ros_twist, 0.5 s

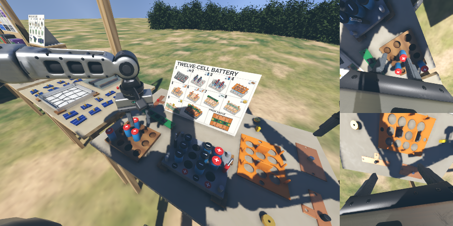R 380 -401 183, 0 0 -100, 99 12 0, 110. L 401 191 153, 0 -1 -100, -45 89 0, 50. Base. Head 12 41. Camera 123 17 460, 74 16 -65, 21 -98 0

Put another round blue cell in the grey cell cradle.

right_twist: {linear: {x: 0.000, y: 0.000, z: 0.000}, angular: {x: 0.00, y: 0.00, z: 0.00}}
right_gripper: {position: 0.110}
left_twist: {linear: {x: 0.016, y: 0.080, z: -0.086}, angular: {x: 0.00, y: 0.00, z: 0.00}}
left_gripper: {position: 0.050}
cmd_vel: {linear: {x: 0.000, y: 0.000}, angular: {z: 0.000}}
head: {pan: 0.00, tilt: 0.00}
